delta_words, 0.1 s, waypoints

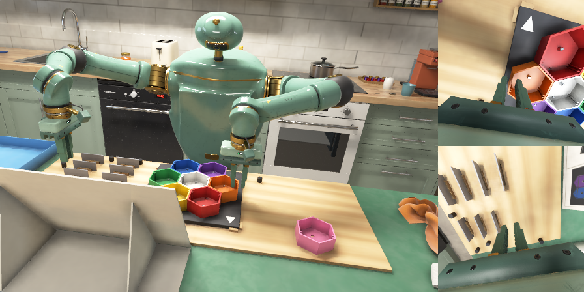R -407 415 764, 1 100 0, -13 0 -99, 14. L 84 465 748, 0 100 0, -99 0 12, 18. Base. Camera 531, 3 42 91, 100 -6 0

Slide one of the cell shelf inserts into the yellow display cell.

R up 1 L right 2 up 10 near 1 cw 1 B500500500
